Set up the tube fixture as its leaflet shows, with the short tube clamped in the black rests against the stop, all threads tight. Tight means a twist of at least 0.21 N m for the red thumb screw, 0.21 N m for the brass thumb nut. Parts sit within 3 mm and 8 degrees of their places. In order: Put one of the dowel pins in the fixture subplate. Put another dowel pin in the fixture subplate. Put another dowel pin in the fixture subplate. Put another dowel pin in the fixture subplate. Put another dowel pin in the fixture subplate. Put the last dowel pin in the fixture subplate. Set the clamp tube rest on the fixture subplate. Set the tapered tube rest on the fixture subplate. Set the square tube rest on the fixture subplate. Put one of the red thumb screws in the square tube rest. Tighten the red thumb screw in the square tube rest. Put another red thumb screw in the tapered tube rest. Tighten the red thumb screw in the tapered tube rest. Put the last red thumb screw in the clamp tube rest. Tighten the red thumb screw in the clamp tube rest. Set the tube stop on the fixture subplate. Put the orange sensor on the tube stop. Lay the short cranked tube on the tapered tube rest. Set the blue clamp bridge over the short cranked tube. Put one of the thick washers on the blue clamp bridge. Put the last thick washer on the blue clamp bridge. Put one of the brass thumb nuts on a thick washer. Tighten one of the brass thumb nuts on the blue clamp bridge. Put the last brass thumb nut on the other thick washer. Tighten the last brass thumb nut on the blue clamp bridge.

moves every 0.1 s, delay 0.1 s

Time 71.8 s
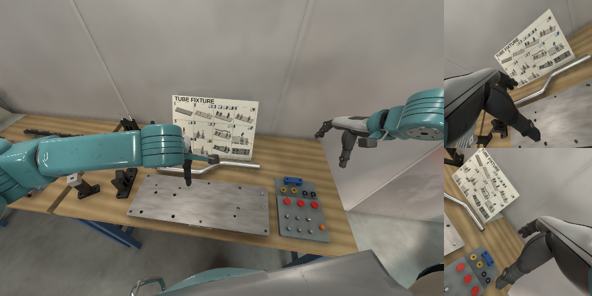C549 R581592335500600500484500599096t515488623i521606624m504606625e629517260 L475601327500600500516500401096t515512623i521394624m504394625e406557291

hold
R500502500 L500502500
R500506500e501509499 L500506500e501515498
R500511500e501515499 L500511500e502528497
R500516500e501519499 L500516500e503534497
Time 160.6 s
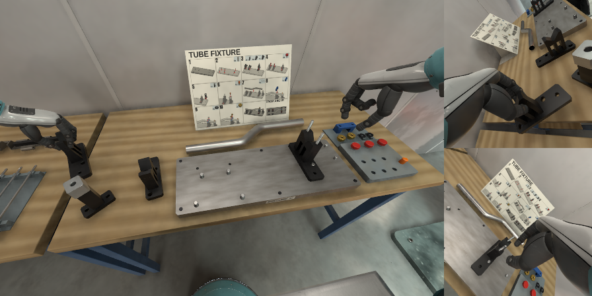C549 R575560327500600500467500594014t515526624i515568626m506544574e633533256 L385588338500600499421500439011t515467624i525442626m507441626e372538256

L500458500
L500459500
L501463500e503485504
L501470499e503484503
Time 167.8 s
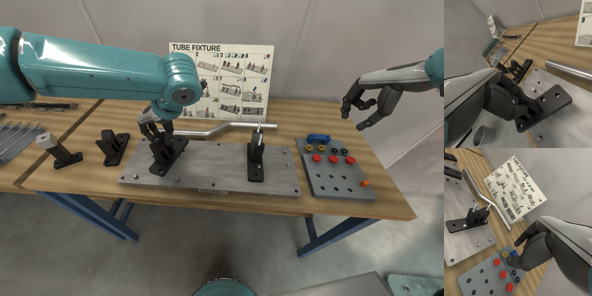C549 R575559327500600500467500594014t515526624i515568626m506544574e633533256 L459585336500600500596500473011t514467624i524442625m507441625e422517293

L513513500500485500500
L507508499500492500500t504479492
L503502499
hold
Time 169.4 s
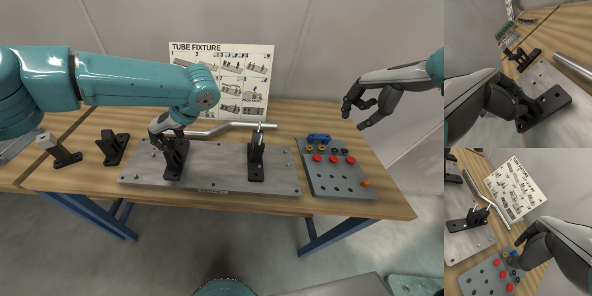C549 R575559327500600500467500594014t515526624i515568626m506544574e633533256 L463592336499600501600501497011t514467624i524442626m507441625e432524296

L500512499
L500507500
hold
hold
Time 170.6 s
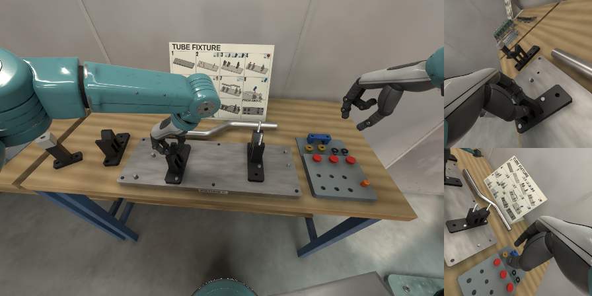C549 R575559327500600500467500594014t515526624i515568626m506544574e633533256 L463594336499600501600501496016t514470624i524440626m507439625e432525296

L473474509500498500500t501510500i500488500m500489500
L461483513500497500500t501516499i500483499m500484500e476488492
L455491515t501510500i500488500e474493492
L452496516500498500500e475498493
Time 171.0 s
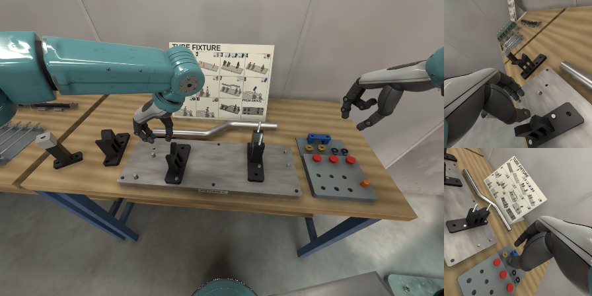C549 R575559327500600500467500594014t515526624i515568626m506544574e633533256 L451583341499600502600501499041t515482624i524426625m507426625e422519293

L452498516499497500500e478500493
L451500516e480500493
L452502516500498500500t500499500
L452503516500497500500
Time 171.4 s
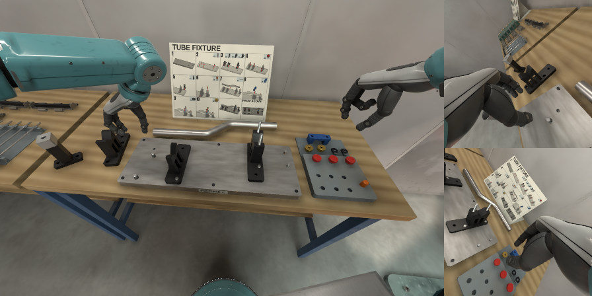C549 R575560327500600500467500594014t515526624i515568626m506544574e633533256 L430583348500600500600500502047t515484625i524423626m507422625e413520290

L452506516500497500500
L453509516500498500500
L456513514500498500500
L466517511501498501500
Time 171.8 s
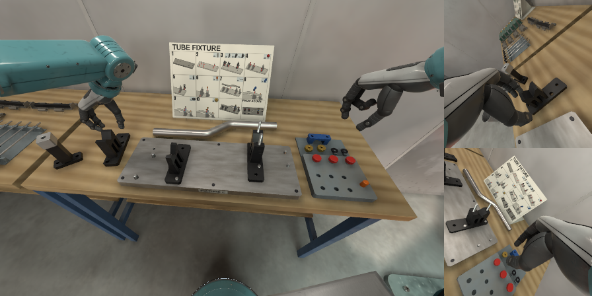C549 R575560327500600500467500594014t515526624i515568626m506544574e633533256 L412585354500600499600500506046t515484625i524423626m507422625e409523290

L478519508
L490513504
L497505501500500500500
hold
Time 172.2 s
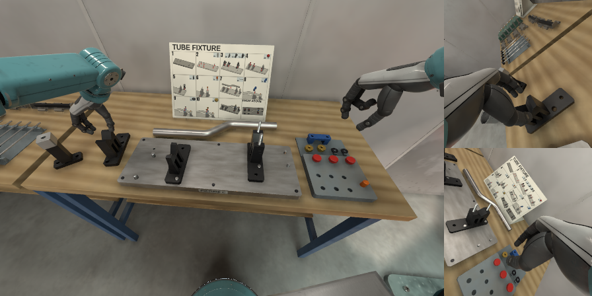C549 R575560327500600500467500594014t515526624i515568626m506544574e633533256 L401592358500600500600500508046t515484625i524423626m507422625e408529290

hold
hold
hold
L501509501
L502518501501500500500t500497500i500503500m500502500e503507503
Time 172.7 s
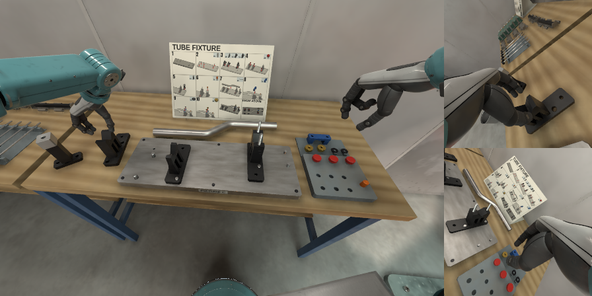C549 R575560327500600500467500594014t515526624i515568626m506544574e633533256 L401592358500600500600500508046t515484625i524423626m507422625e408530291

L501523501t500495500i500506500m500505500e504509504
L501522500t500495500
L501514500t500495500i500506500m500504500
Lt500496500i500506500m500504500
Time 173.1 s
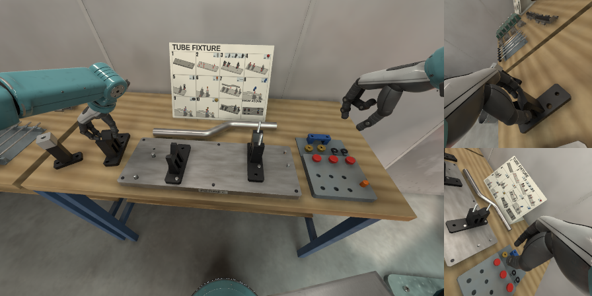C549 R575560327500600500467500594014t515526624i515568626m506544574e633533256 L401601358500600500600500508038t515480625i524428626m507426625e409533291

L500500500t500496500i500506500m500504501
Lt500495500i500501500m500504501
Lt500495500m500505500
Lt500499499i499504499m500502499
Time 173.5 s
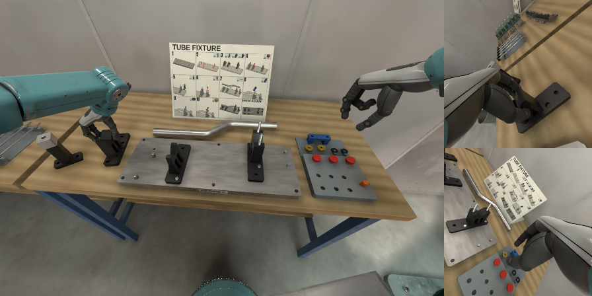C549 R575560327500600500467500594014t515526624i515568626m506544574e633533256 L401602358500600501600500508030t515476625i524431626m507430626e409534291

Lt500491498i499509498m499505498
Lt501483495i498513497m499509496
L501498500t502477493i498514496m499511496
L503487499500501500500
L507473496500502500500
L519466489500503500500
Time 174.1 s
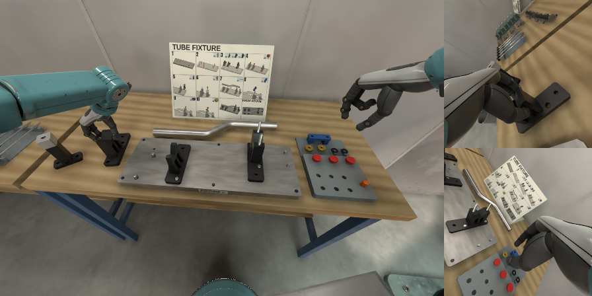C549 R575560327500600500467500594014t515526624i515568626m506544574e633533255 L403599357500600500600500507027t515474624i524433626m506432625e408531290

L533467481500505500500
L542474477500506500500e496476493
L546481475500506500500e501480496
L548489474499506500500e506487500
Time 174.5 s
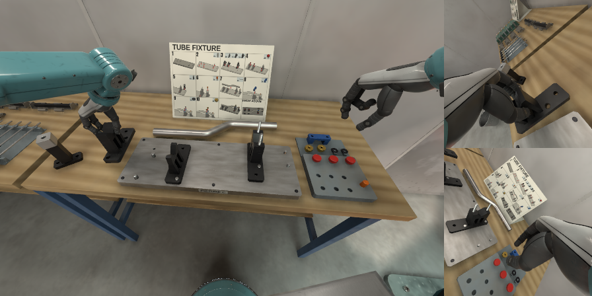C549 R575560327500600500467500594014t515526624i515568626m506544574e633533256 L417587349500600501600500499027t515474624i524433626m506432625e406521288

L546495475499505500500e510492503
L537504479500504499500e510496504
L527511485500503499500
L514509492499502499500
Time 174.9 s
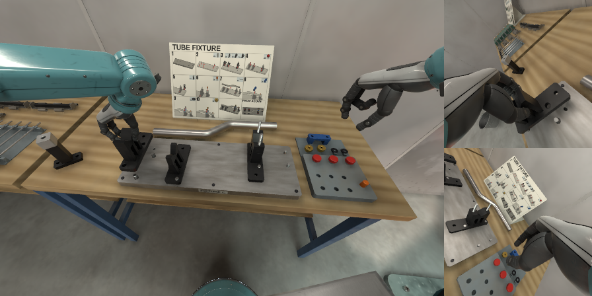C549 R575560327500600500467500594014t515526624i515568626m506544574e633533256 L433587340500600502600500493027t515474624i524433626m506432625e409519289

hold
hold
hold
L500499500501500500500
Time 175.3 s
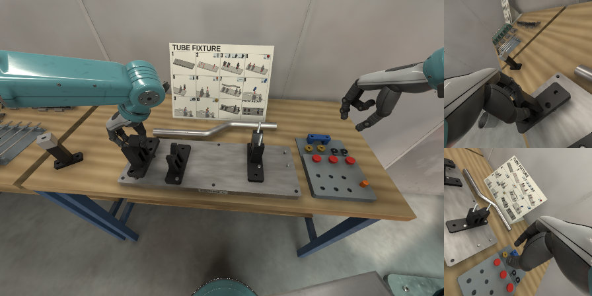C549 R575560327500600500467500594014t515526624i515568626m506544574e633533256 L436590338501600501600500491027t515474624i524433626m506432625e410520289

L500502500503500500500
L500507500
L500511500
L501513500
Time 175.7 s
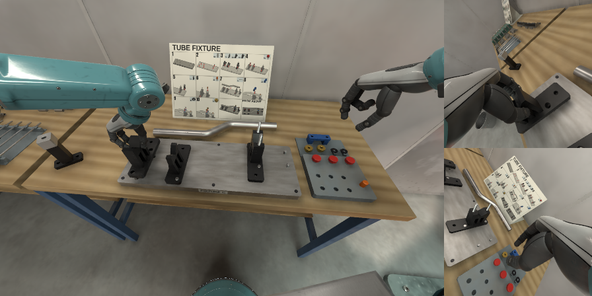C549 R575560327500600500467500594014t515526624i515568626m506544574e633533256 L436591339501600503600500491027t515474624i524433626m506432625e409521289

L501513499
L500507500
hold
hold
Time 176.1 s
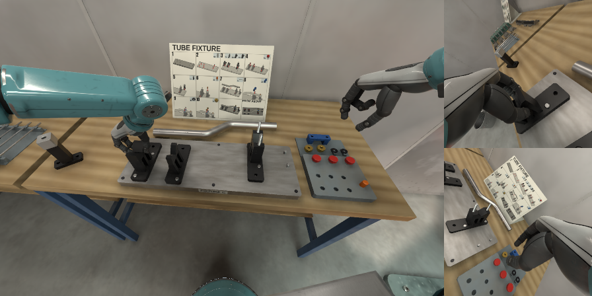C549 R575560327500600500467500594014t515526624i515568626m506544574e633533256 L436596339501600503600500491027t515474624i524433626m506433625e410524290

hold
L500502500500501500500t501488497i499507498m500505498
Lt501500500i500501500m500501500
Lt500501500i500499500m500499500
L500499500t500501500i500498500m500498500
L500488499t500501500i500498500m500497500
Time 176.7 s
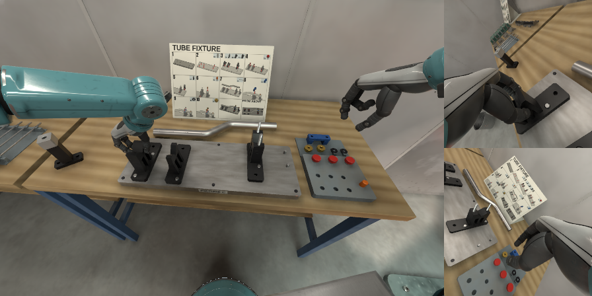C549 R575560328500600500467500594014t515526624i515568626m506544574e633533256 L436596339501600504599500490030t515476625i524432626m506432625e410524290

L499475499t500502500i500497500m500497500
L496470495500506500500t500508500i500492500m500492500
L492472491500512500500
L488478488499516500500t500505500e479480481
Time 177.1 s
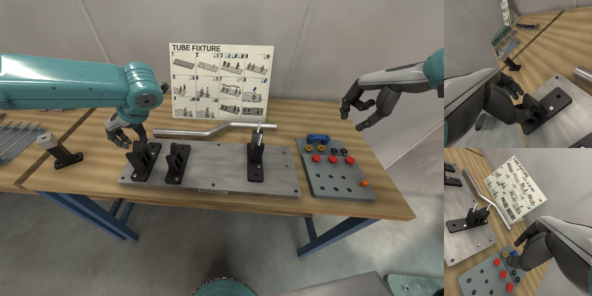C549 R575560327499600500467500594014t515526624i515568626m506544574e633533256 L436588338501600503599500486037t515479625i524428626m506427625e407520288

L485482485499518501500e476483478
L484484483499518501500
L484484483500518500500
L484486483499518500500
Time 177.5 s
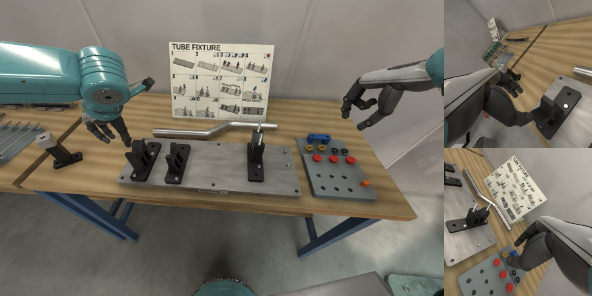C549 R575559327499600500467500594014t515526624i515568626m506544574e633533256 L429578331501600503591500459047t515484625i524423626m506422625e393512275

L484487483499518500500
L484487483499518500500
L483486482499518500500
L483487482500518500500
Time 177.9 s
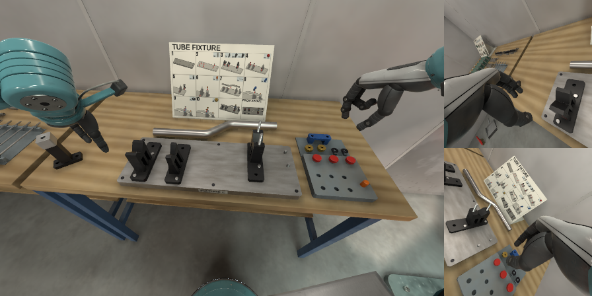C549 R575559327499600500467500594014t515526624i515568626m506544574e633533256 L422572323501600501576500436047t515484625i524423626m506422625e381512261

L483488482500519500500
L483488482500519500500e479509459
L483488482499518501500
L483488481499518501500
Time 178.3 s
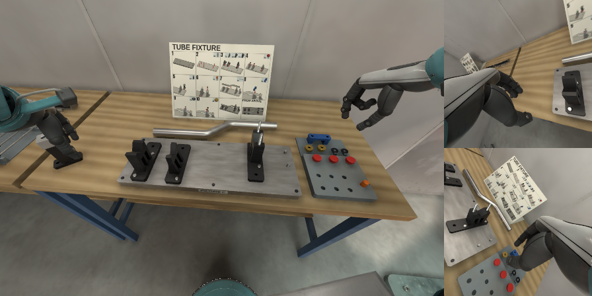C549 R575559327499600500467500594014t515526624i515568626m506544574e633533255 L415567316501600501558500419047t515484625i524423626m506422625e373515248

L483489481499518500500
L482489481499518500500
L482489481500518500500
L482490481500518501500
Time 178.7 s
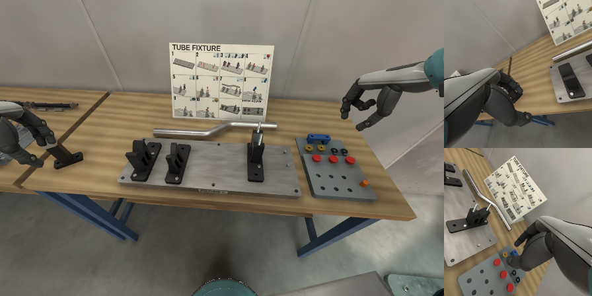C549 R575560327499600500467500594014t515526624i515568626m506544574e633533256 L407562307501600500531500405047t515484625i524423626m506422625e365527227

L483492482499519501500
L483496482499518501500
L485500484500516500500
L490501490500510500500
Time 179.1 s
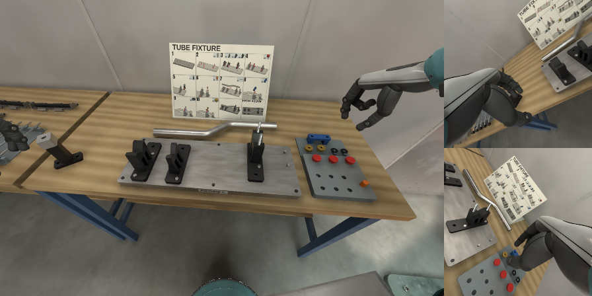C549 R575560327499600500467500594014t515526624i515568626m506544574e633533256 L400559300500600500508500400047t515484625i524423626m506422625e365534217

L497500497500504500500
L500500500
hold
B500501500
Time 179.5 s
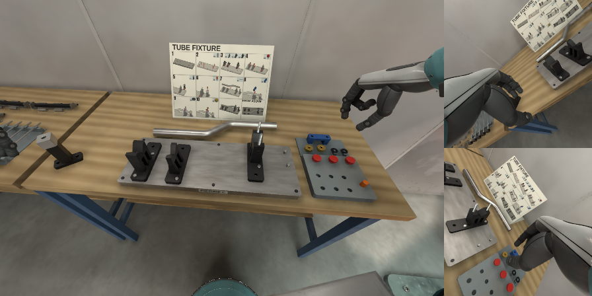C549 R575560327500600500467500594014t515526624i515568626m506544574e633533256 L398559298500600500498501400047t515484625i524423626m506422625e365538214

B502506497
B505516492
B509527486
B513537481
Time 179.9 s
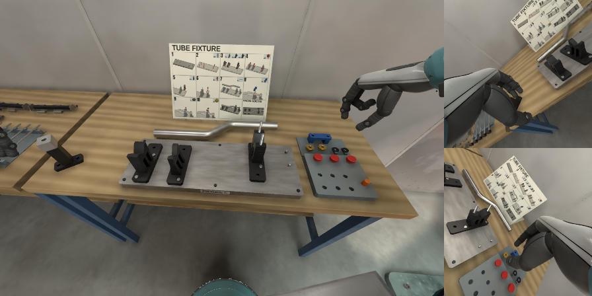C549 R575560327499600500467500594014t515526624i515568626m506544574e634533256 L398559298500600500498500400047t515484625i524423626m506422625e366538213

B516545477
B519552473
B520556471
B521559470
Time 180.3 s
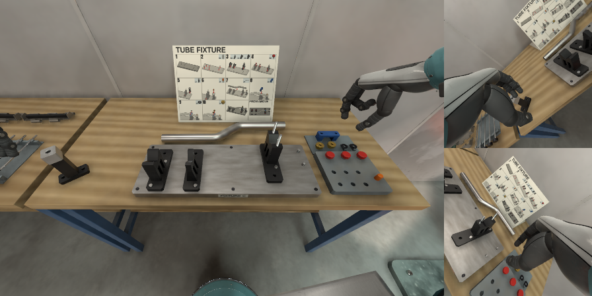C549 R575560327499600500467500594014t515526624i515568626m506544574e633533256 L398559298500600500499500400047t515484625i524423626m506422625e365538214

B522559469
B521558470
B519554472
B517549475
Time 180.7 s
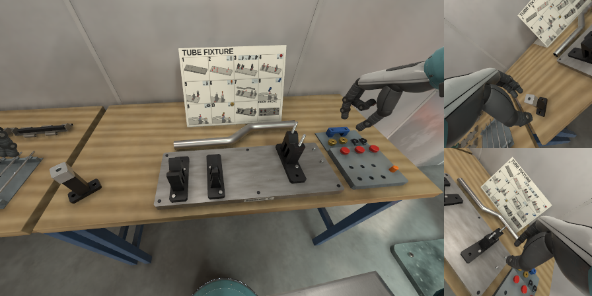C549 R575560327500600500467500594014t515526624i515568626m506544574e636533256 L398560298500600500498500400047t515484625i524423626m506422625e368538212

B515541478
B512532483
B508522488
B504512494
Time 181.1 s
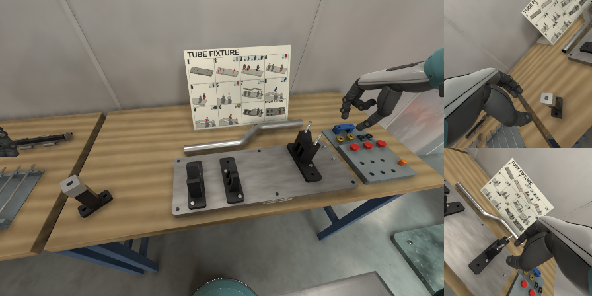C549 R575560327500600500467500594014t515526624i515568626m506544574e634533255 L398560298501600500498500400047t515484625i524423626m506422625e365538214

hold
hold
hold
hold
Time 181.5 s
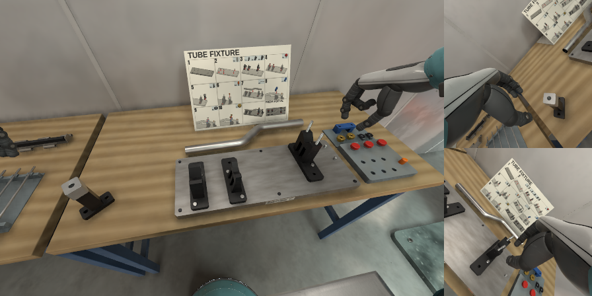C549 R575560327499600500467500594014t515526624i515568626m506544574e633533256 L398559298500600500498500400047t515484625i524423626m506422625e365538214

hold
hold
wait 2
Rt500496501i500505501m500500504
Rt500484502i500518502m499505523
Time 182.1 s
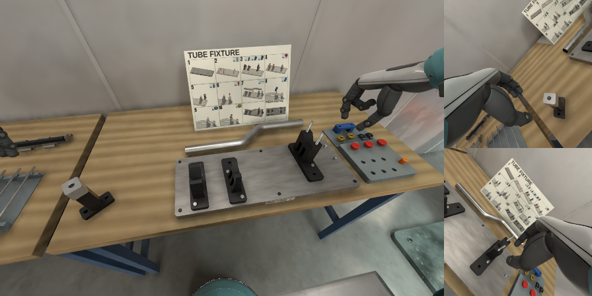C549 R575560327500600500467500594014t515526624i515568626m506544574e633533256 L398559298500600500499500400047t515484625i524423626m506422625e365538214

Rt500471501i503529501m498528544
Rt500468498i503527498m497551543
Rt500477496i506520496m499551525
Rm500536507
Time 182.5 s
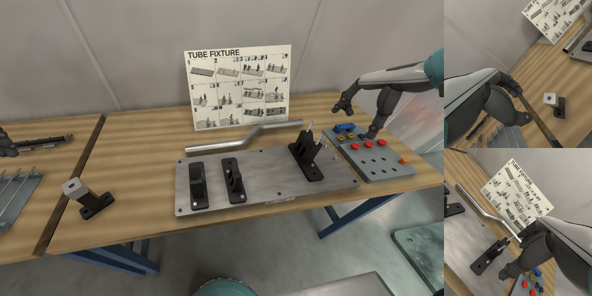C549 R575560327500600500467500594078t515496625i518597627m503580623e633533256 L398559298500600500499500400047t515484625i524423626m506422625e365538214

Rm501518501
hold
hold
hold
hold
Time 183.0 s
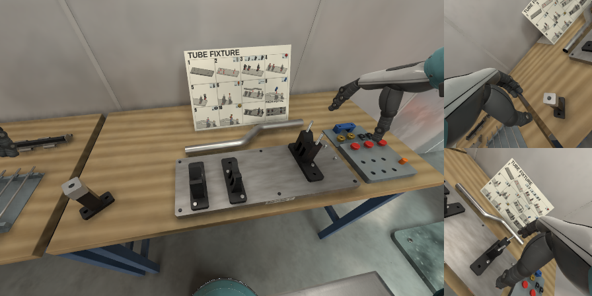C549 R575560327500600500467500594096t515488623i521604625m504606626e633533256 L398559298500600500499500400047t515484625i524423626m506422625e365538214

hold
R506501504t500506502i500499501m500498500
R513503508t500513502i500493501m500493500
R519509511t500517501i500488500m500488499
R523515513i500488500m500489500
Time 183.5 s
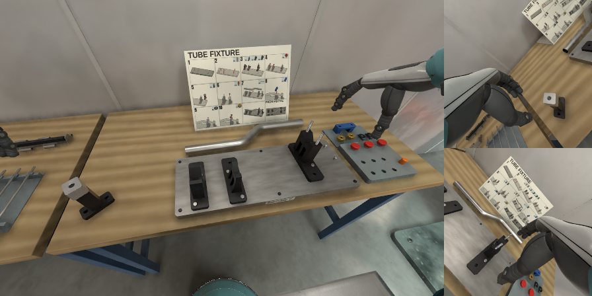C549 R579561330500600500467500594088t515497625i521599626m504602626e633532255 L398559298500600500498500400047t515484625i524423626m506422625e365538214

R525520515t500510500i500490500m500488500
R526522515t500511500i500488500m500488500
R526522515t500513500i500489500m500488500
R525522515t500505500i500489500m500488500
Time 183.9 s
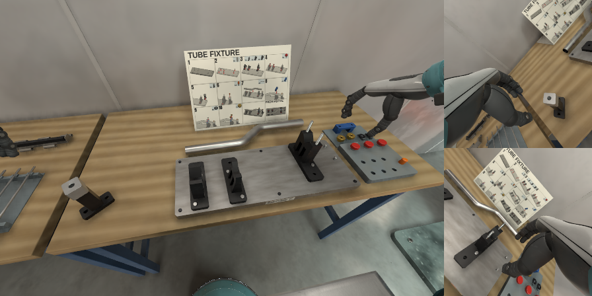C549 R591570337499600500467500594053t515514625i521581626m504584625e633530251 L398559298500600500498500400047t515484625i524423626m506422625e365538214

R524523515t500503500i500495500m500495500
R524523514t500502500i500496500m500495500
R524523514t500503500m500496500
R524524514i500496500m500498500
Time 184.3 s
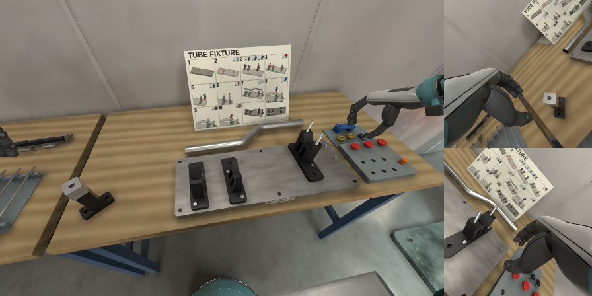C549 R600579342499600500467500594044t515517625i521575626m504577625e633531252 L398559298500600500499500400047t515484625i524423626m506422625e365538214

R524525514i500499500m500498500
R523525514
R523525514
R523525514501500499500
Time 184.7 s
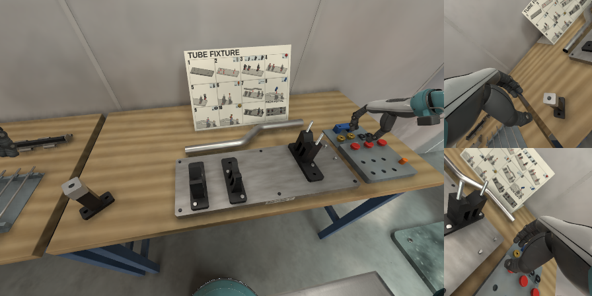C549 R611590348499600500467500594040t515519625i521574626m504574625e633534255 L398559298500600500499500400047t515484625i524423626m506422625e365538214

R522525513
R519524511
R514522509
R510517506
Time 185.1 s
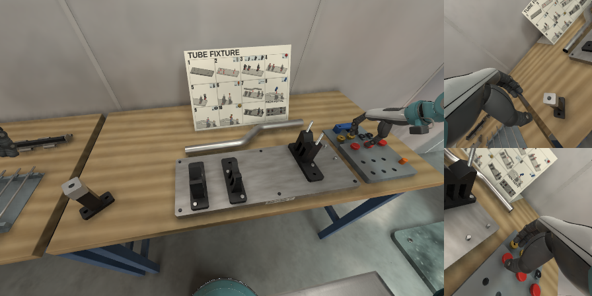C549 R619601353500600500467500594040t515519625i521574626m504574625e632539260 L398559298500600500499500400047t515484625i524423626m506422625e365538214

R505509503
R501503501
hold
hold
R500506499
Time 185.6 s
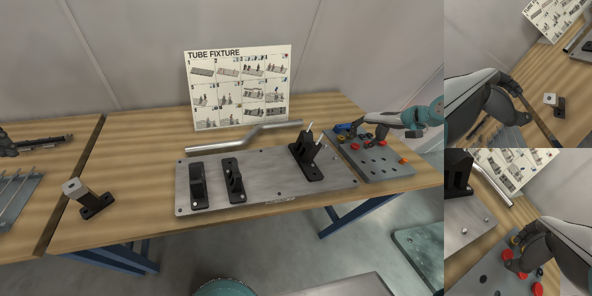C549 R621604354500600500467500594040t515519625i521574626m504574625e632542262 L398559298500600500499500400047t515484625i524423626m506422625e365538214

R500512499t500503500i500496500m500497500
R500515499499501500500t500505500i500494500m500495500
R500513500t500505500i500494500m500495500
R500508500500500500500t500505500i500494500m500495500
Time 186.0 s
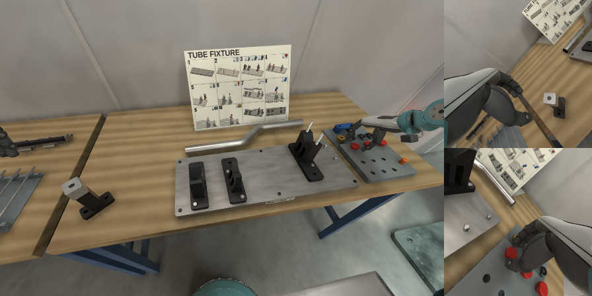C549 R621608354500600500468500595035t515521625i521571626m505571625e631543263 L398559298500600500498500400047t515484625i524423626m506422625e365538214

R500503500t500505500i500494500m500495500
Rt500505500i500494500m500495500
Rt500505500i500498500m500495500
Rt500500499m500495500
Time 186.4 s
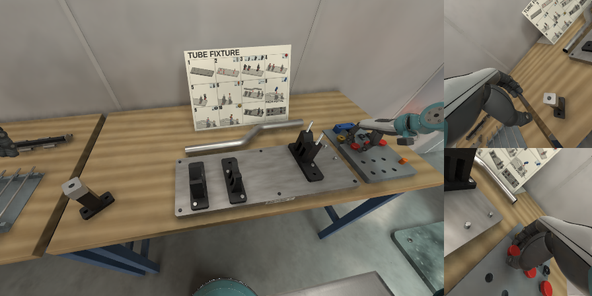C549 R621610354500600500468500595024t515526625i521565626m505565625e631544263 L398559298500600500498500400047t515484625i524423626m506422625e365538214

Rt500504499i500495499m500499500
Rt501508498i500493498m500499499
Rt501510498i500493498
R500498500t501510498m500498499
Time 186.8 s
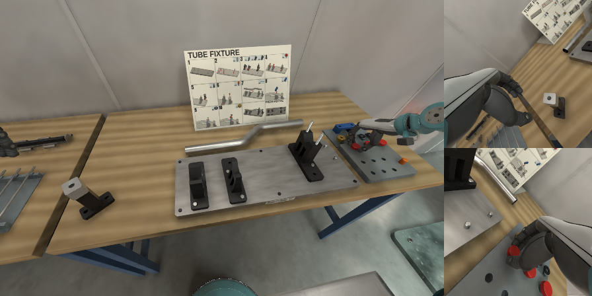C549 R621610354500600500468500595022t515526625i521563626m504564626e631544263 L398559298500600500499500400047t515484625i524423626m506422625e365538214

R500489500
R500476500500499500500
R497461499500495500500t501510498i499493498m500498499
R493450499500490500500
